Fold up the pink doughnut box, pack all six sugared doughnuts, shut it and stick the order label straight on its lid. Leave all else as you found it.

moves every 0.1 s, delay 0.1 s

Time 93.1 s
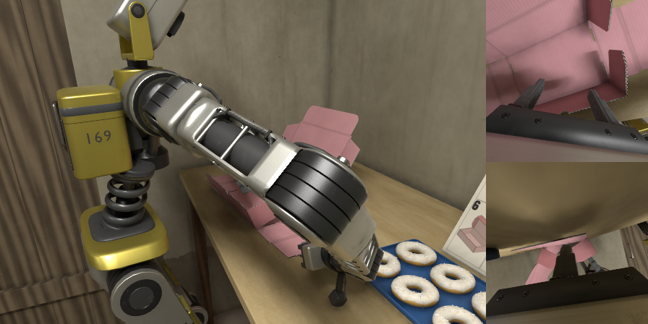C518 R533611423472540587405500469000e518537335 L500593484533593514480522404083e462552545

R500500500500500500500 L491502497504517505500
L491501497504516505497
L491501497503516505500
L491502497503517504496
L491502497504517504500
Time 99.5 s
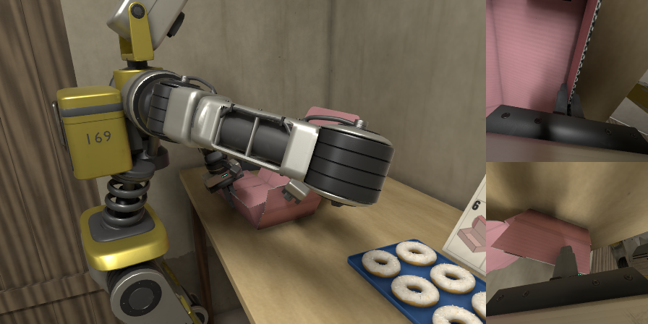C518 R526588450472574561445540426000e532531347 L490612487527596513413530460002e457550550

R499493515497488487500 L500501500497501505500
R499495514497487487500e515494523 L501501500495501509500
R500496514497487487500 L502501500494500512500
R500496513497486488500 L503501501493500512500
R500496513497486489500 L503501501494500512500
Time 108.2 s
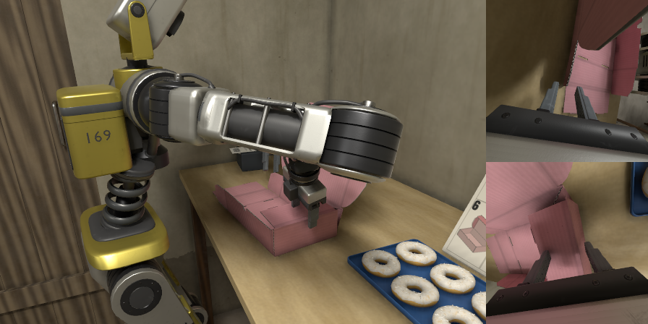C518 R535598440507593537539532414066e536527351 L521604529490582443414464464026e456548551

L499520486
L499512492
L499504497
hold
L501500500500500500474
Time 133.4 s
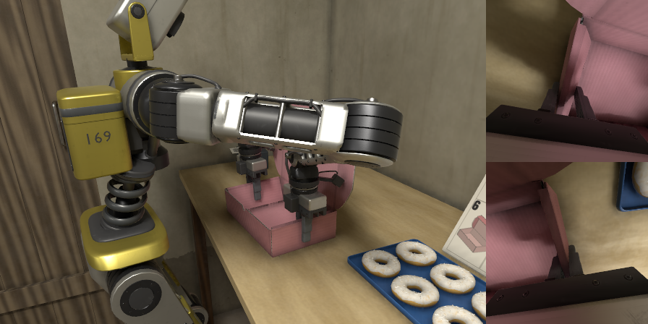C518 R534611434500600500542500409009e544529368 L506610495503600499542498409027e456552549

L498506502501500504500
L499503502
hold
hold
L499502502500500500490
L498503503500500500490
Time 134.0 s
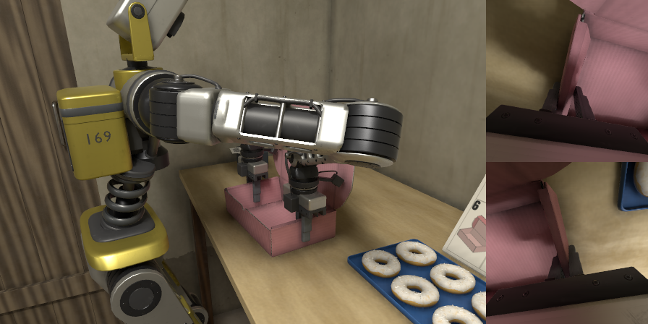C518 R534611435500600500542500409009e544529369 L505611495500600500542500409027e457552548

L498502504501500500486
L497503504501500501490
L498503504502500501490
L498504504502499501490
L498504503502499502490
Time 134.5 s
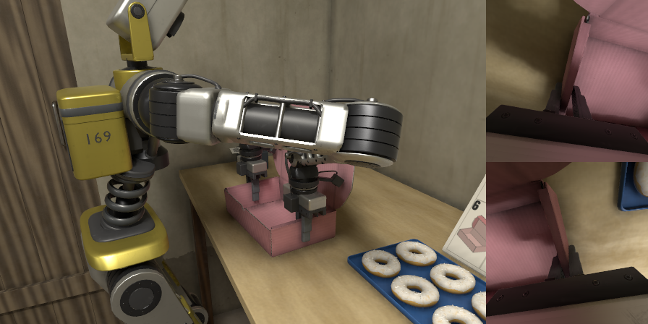C518 R534611435500600500542500409009e544529368 L505611496501600498542498409019e455552550

L498504503502500502491
L498504502503500502491
L499504502503500501492
L499506501502500501493
L499508500501500501494
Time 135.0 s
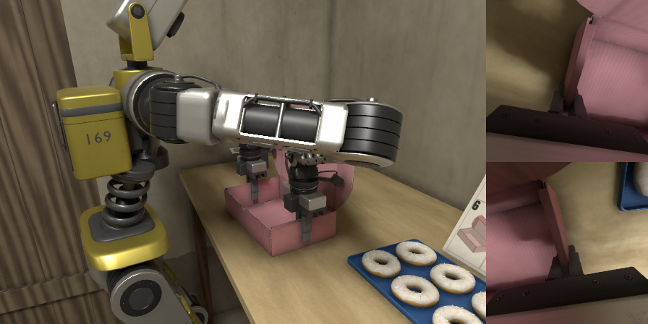C518 R534611434500600500542500409009e544529368 L504611497501600500542500409009e455552550

L500509499500500501495
hold
hold
L500506499
L500503500500500500514
L500503499500500500512
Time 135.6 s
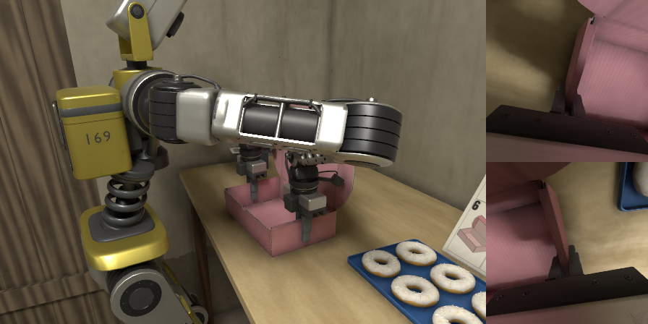C518 R534611434500600500542500409009e544529368 L504611497500600501542501409017e456552549

hold
L501500499
hold
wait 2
L500483500500500500505
R501500501 L501466500500500500509e505483505
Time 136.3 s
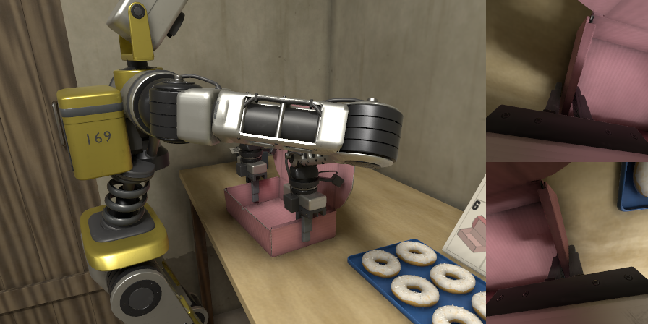C518 R534611435500600500542500409009e544529368 L505609496500600501542501409026e456551549

R504500502 L505456501
R510500504 L508456503499501500503
R517500507 L505466509498507500500
R523500510 L499477516498513498503
R527500512 L496484520498517497500
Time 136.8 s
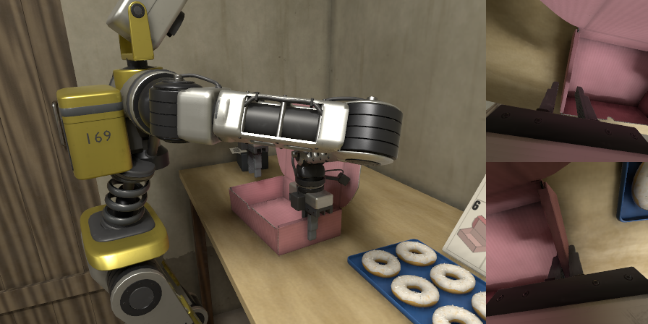C518 R540611437500600500543500410009e545529370 L506589500502600498533498406036e456542553

R530501513 L497485521497518497503
R532501513 L497485521497518498500
R531501513 L496485521497517498503
R527501511 L496485520497517497500
R520501508 L498484520497517497500
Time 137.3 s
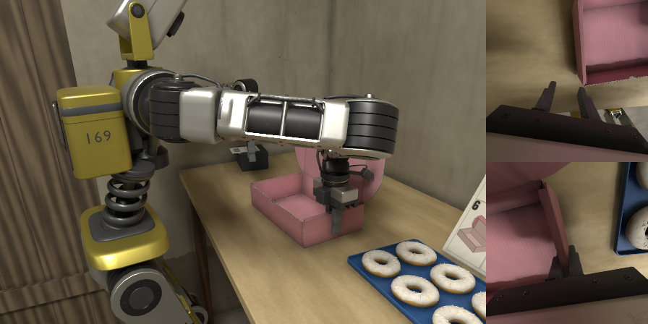C518 R556611443500600500543500410009e546529377 L505581511505599491500491400042e445537559

R513501505 L501483519498518498500
R508501504500500500517 L505482518499518498500
R505500502 L512481517500517498500
L519481516501517498505
L522480515501518498500
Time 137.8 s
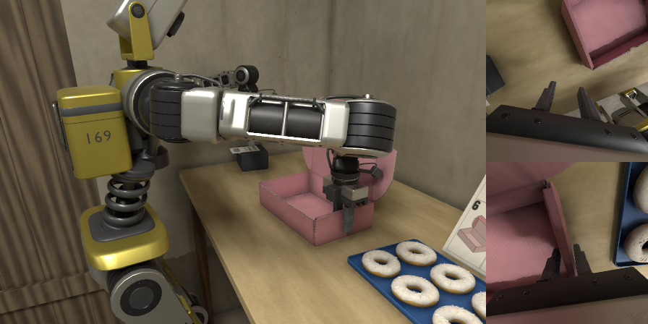C518 R561611445500600500543500410026e547529379 L510571521506599488468490406047e445532561

L520481514501517498497
L512487509501510498500
L504496503
hold
L500501500500500500500
hold
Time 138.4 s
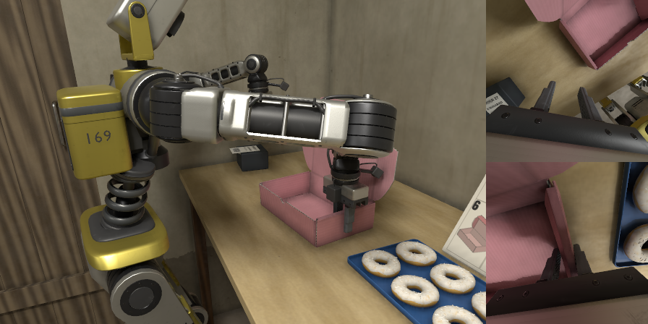C518 R561611445500600500543500410026e547529379 L516566524506599488453492412044e448530559

hold
R500484500500500500505 L509491507501507499500
R500468499500500500504 L517483514501515499500
R500460499 L521478516501518498500
R499464498499501500500 L521478516501518498500
R502475493499506500500e499486491 L522478515502518497500
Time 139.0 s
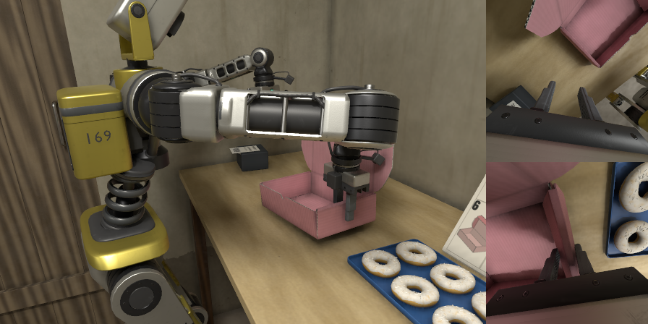C518 R560598444500600500543500409030e547523376 L523559529505599487436494423044e455525557

R506488486500512501504e498491486 L524480513502517497500
R509496481500516501500 L531486506501517498500
R510499479500518500500 L538490498501517499500
R511499479500518500500 L542491495501516499500
R511499479500518500504 L540491495501515499500
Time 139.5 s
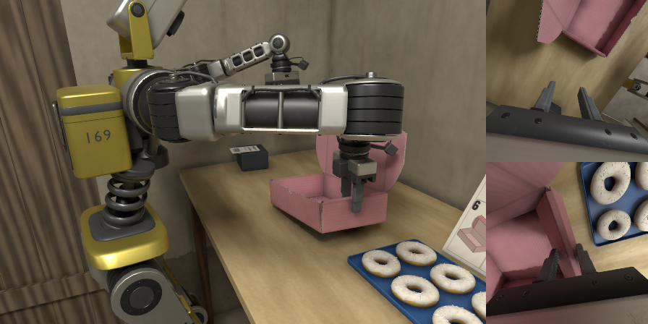C518 R564593436500600500519500402035e544521367 L539550532504599487415497448044e471518546

R511499480500518500500 L526495496501510499500
R511500480500517500500
R510506480499517500500
R510513480499518500500
R510516479500518500500
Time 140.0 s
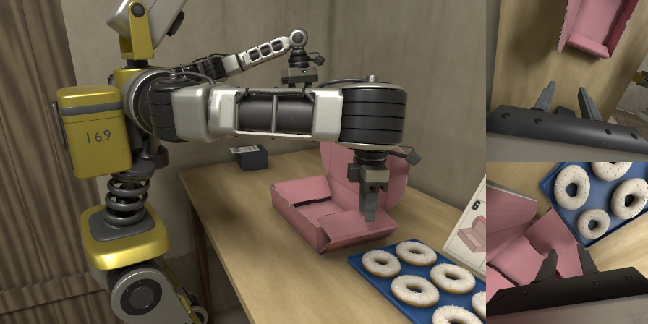C518 R569594425500600500486500401039e541522360 L548548531504599487409498458044e477516540

R510516478500517500500
R510516478500517500500
R510517480500516500500
R507511487500510499500
hold
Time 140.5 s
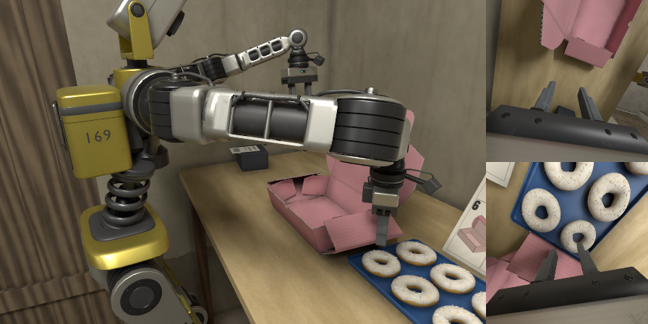C518 R574603413500600500456500410039e538525355 L548548530504599487409498458044e477516540

hold
hold
hold
R501491495500500501505 L498510498496493500500
R503483490500500500507 L496520495492487501500
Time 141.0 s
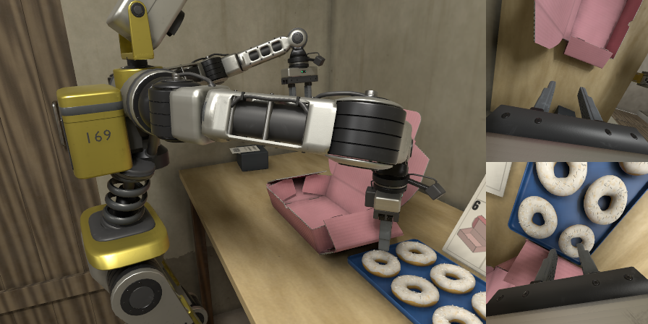C518 R574603413500600500456500410039e538524354 L548549530504599487410498457044e476517541

R501486493504497500500 L495525494490485501500e490518511
R498494498509494500500 L495524494491484501500e489517511
R496499501511492500500e490499484 L495525494491484502500e487518510
R495499502512491499504 L495524494490484502500
R494499503512491499500 L495523495490485501500
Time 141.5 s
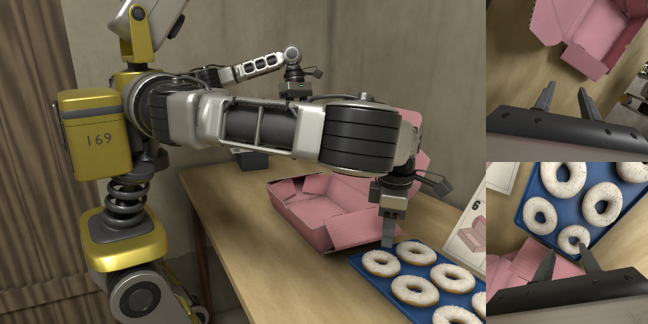C518 R573598411500599513464512408050e533523346 L545562527507596472426486434044e471527547

R493501502512491500500 L495525495491485501500
R494501502512491500500 L496523494491485502500
R494501501512492500504 L497521494490485503500
R494500502512492500500 L496518494490486504500
R494500502512491500500 L495516493489487506500
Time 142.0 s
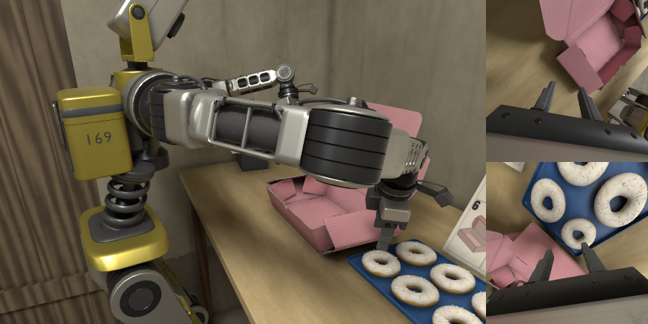C518 R570598412498594534479533408054e527525340 L543574524512590458448470420044e464537550

R494500502512491499500 L496514493489487506500
R494500502512491499503 L496515493489487507500
R493500502512491500500 L495514493489488507500
R493500502512491500500 L495514493489488506500
R493500501512491500500 L496514494489487506500
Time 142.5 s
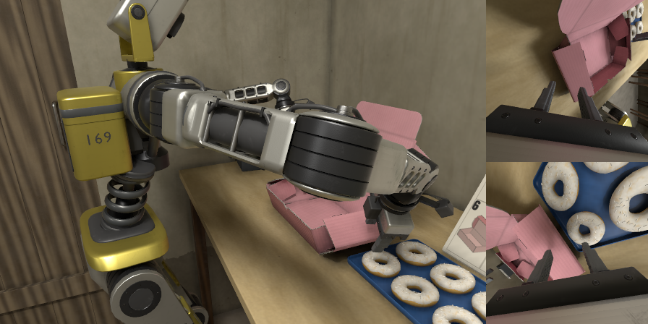C518 R567598413492584554495553416057e523526336 L540582521513582444473449419044e461544550

R493499501512492500504 L496514494489487506500
R494499500510493500500 L497511495491490505500
R497500500507495500500 L498508496494493504500
R497500501506496500500 L498506497495495503500
R496500501505496500500e497509498 L498506497495495503500e498503500
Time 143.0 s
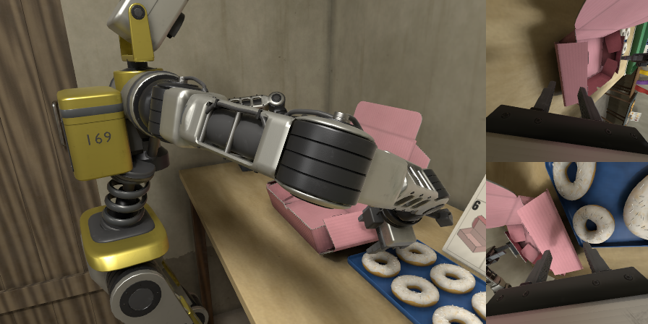C518 R564598414486573566505568427061e522527335 L538587518516574435494435425044e457549550

R497499500504497500500e495512497 L499505498496496502500
Re494511497
hold
Re497507499
hold
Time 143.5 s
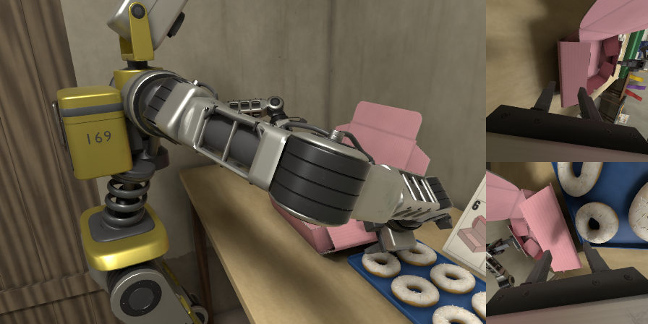C518 R563597414484570569508571430061e520532334 L538589517518571432498431427044e456550550

Re497509499
Re496510499
Re496510499
Re496510499
Re496512500
